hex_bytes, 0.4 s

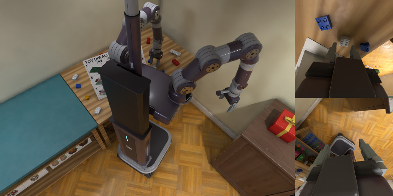R 499 1014 625, 0 100 0, 26 0 -97, 94. L 58 1096 1049, -10 98 -15, 86 1 -51, 45. Base. Camera 1148, 0 83 55, 100 0 0

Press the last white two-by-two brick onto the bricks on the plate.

8027FC80180080080000080B7F8815800800800842800800800
